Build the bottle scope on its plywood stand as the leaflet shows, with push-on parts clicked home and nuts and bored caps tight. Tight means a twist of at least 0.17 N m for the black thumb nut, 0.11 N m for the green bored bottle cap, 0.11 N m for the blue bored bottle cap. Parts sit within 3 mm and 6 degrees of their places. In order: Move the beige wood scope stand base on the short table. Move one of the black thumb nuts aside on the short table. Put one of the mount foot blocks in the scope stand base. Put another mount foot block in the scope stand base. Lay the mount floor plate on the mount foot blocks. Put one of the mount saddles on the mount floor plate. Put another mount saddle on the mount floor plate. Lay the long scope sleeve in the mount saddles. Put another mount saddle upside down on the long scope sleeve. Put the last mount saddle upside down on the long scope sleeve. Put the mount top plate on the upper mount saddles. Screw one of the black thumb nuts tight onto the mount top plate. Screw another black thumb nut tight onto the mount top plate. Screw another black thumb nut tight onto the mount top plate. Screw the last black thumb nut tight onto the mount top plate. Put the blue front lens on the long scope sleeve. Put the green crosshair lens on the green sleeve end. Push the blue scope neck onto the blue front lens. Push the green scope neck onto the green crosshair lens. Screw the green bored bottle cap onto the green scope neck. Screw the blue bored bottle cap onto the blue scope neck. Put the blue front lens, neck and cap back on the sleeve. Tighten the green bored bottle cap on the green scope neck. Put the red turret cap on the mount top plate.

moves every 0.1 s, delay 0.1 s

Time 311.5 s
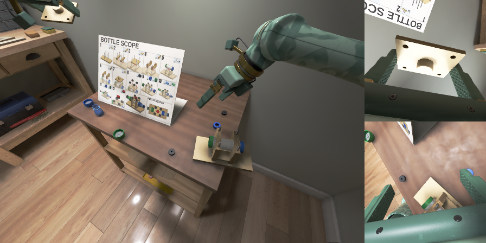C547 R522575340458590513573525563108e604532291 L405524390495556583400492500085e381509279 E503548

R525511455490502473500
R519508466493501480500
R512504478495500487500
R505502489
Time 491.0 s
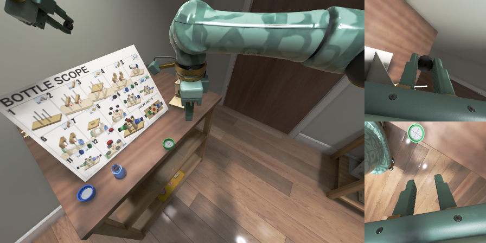C547 R502576330500600501494499600031e570520303 L410533384504571570529432567023e382531289 E503548

B522470532
B522470532
B522471532
B522471531
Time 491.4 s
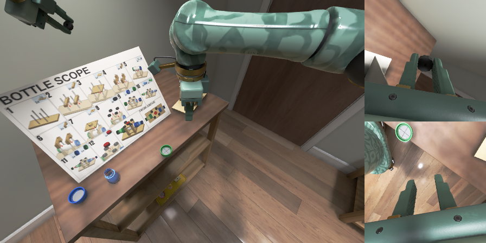C547 R502576330500600501494499600031e570520303 L410532384504571570529432567023e381531289 E503548

B521471531
B521472531
B521473530
B520474528
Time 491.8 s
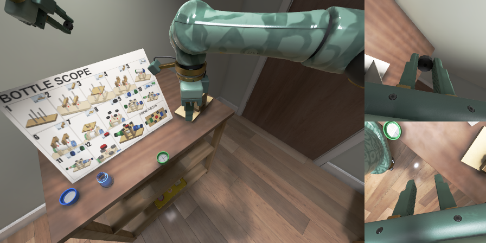C547 R502576330500600501494499600031e569520301 L410532384504571570529432567023e381531289 E503548

B519474527
B518475527
B517477525
B516478524
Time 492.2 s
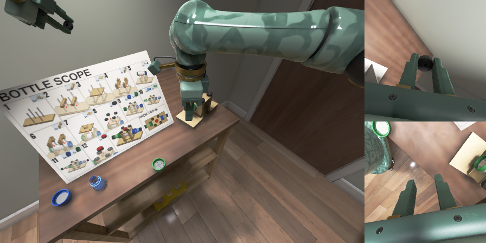C547 R502576330500600501494500600031e569520302 L410532384504571570529432567023e381531289 E503548

B515479523
B514480521
B513482519
B512484518
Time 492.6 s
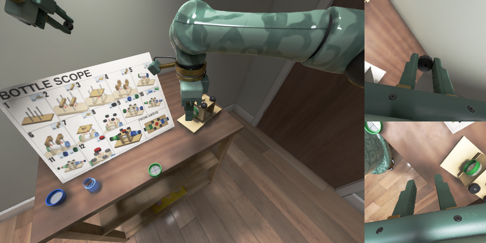C547 R502576330500600501494499600031e570520303 L410532384504571570529432567023e381531289 E503548

B511485516
B510487514
B508489512
B507491510
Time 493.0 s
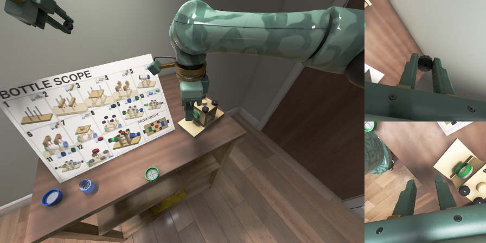C547 R502576330500600500494500600031e570520303 L410533384504571570529432567023e381531289 E503548

B505492508
B504494506
B503497503
hold
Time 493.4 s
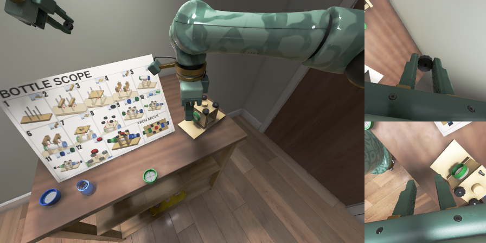C547 R502576330500600501494499600031e570520303 L410532384504571570529432567023e381531289 E503548

hold
hold
hold
hold
hold
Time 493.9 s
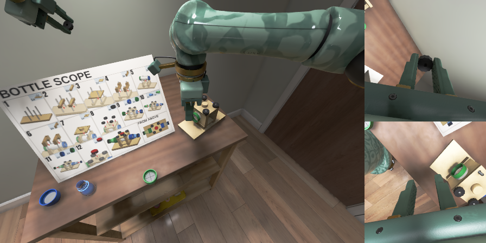C547 R502576330500600501494499600031e570520303 L410532384504571570529432567023e382531289 E503548

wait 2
B503500501
B507501502
B511501503
B514501503
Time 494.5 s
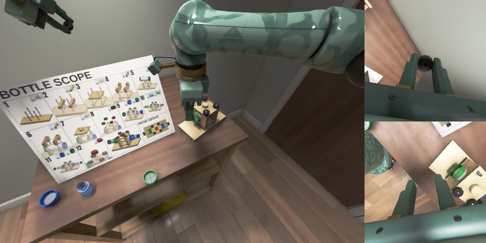C547 R502576330500600501494499600031e570520303 L410532384504571570529432567023e381531289 E503548

B516502504
B517502505
B517502505
B516502504
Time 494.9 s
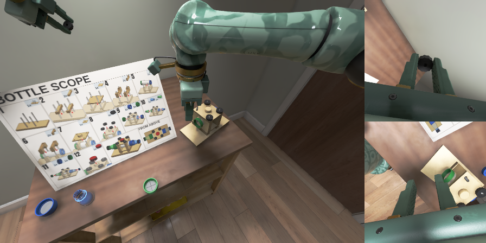C547 R502576330500600501494500600031e570520304 L410533384504571570529432567023e381531289 E503548

B514502503
B510501503
B506500502
B503500501
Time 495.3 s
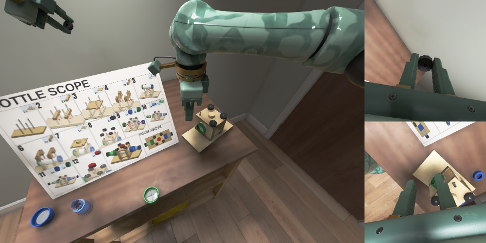C547 R502577330500600500494500600031e570520303 L410533384504571570529432567023e382531289 E503548

hold
hold
R501500492 L507499497499497498500
R502500483 L517499494497493494500
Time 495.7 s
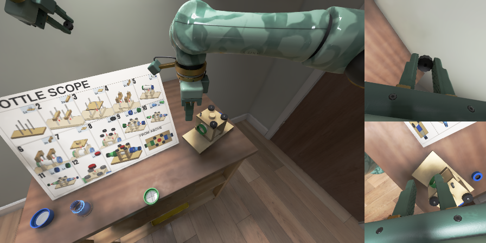C547 R502576330500600501494499600031e570520303 L410532384504571570529432567023e382531289 E503548

R503500470 L533499489494487490500
R503501457 L546500484492483486500
R504502448 L554500481490479483500
R505503445499500500500 L556500481489477481500
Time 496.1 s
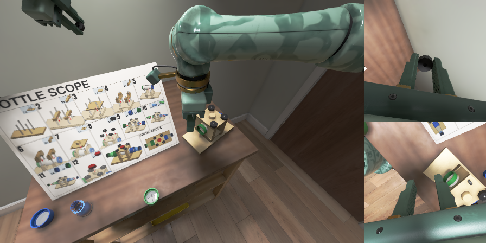C547 R503577315500600501494499600031e575517301 L426533378502577564501436577023e388526294 E503548

R505503446 L555500482489475482500
R504502452 L550500482489474483500
R503501464 L547500483489473484500
R502501478 L545501484489473484500
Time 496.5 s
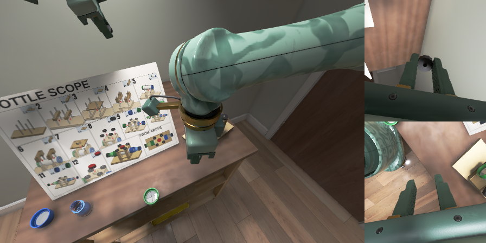C547 R505578295500600501494499600031e577513299 L446533371501585553461452578023e398518299 E503548

R501500489 L546501484489472485500
L545501484489472487500
L544501484490472489500
L543504484490471489500
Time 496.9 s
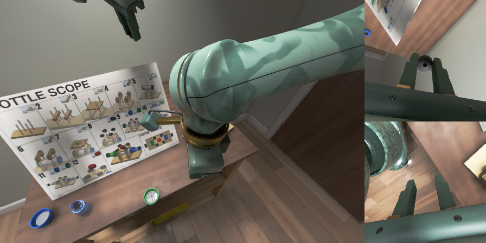C547 R506578290500600501494499600031e577511299 L466534365500592538423476559023e413508302 E503548

L543513484490471490500
L541523485491471492500
L538535486492473495500
L535545487492474496500
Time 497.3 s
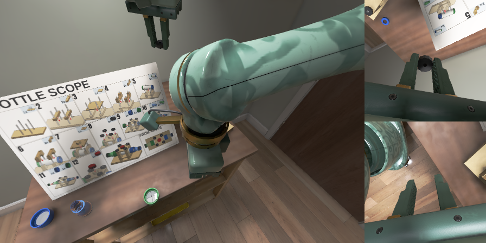C547 R506578290500600500494500600031e577512299 L487542357499597523401495516023e432504304 E503548

L534550487492475496500
L533550488492475496500
L533549488492475497500
L533548488492475497500
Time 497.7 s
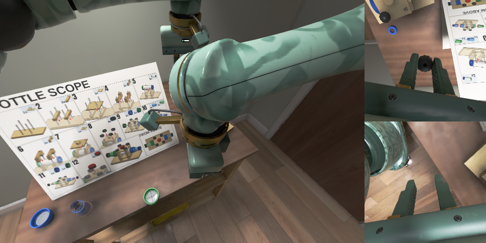C547 R506578290500600500494500600031e577512299 L500561353497599511402499483023e441509306 E503548

L529543489494478497500
L522536492496483497500
L512526495498491498500
L504518498
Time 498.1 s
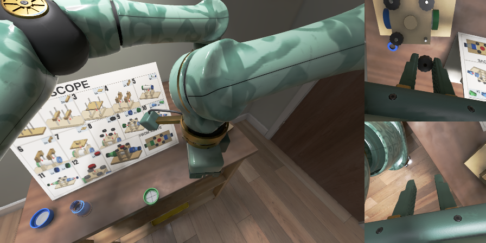C547 R506578290500600500494500600031e577511299 L513581348499600499413499450023e454520308 E503548

L500510500
hold
hold
L500499499
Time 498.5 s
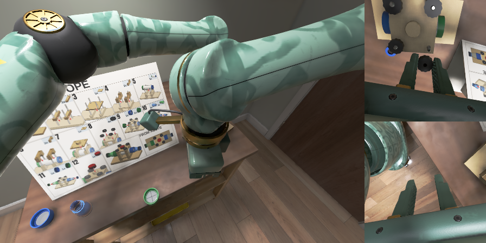C547 R506578290500600500494500600031e577512299 L514585348499600499414499450023e454521309 E503548

L500498498
L502496494499501499500
L503494490e499493499
L503497491e499493498
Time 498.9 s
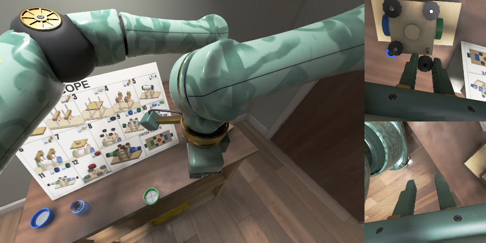C547 R506578290500600500494500600031e577512299 L514584346500600499413499450023e453521309 E503548

L502502493499501500500
L501503496
hold
hold
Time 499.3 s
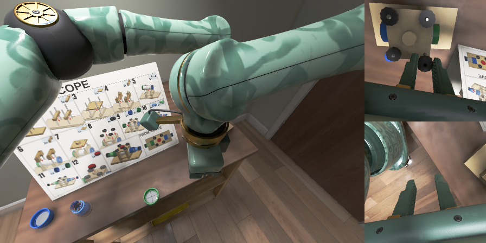C547 R506578290500600500494500600031e577512299 L515584344500600498413499451023e453519308 E503548

L501503499501500500500
L501507499
L500508499
L499506500
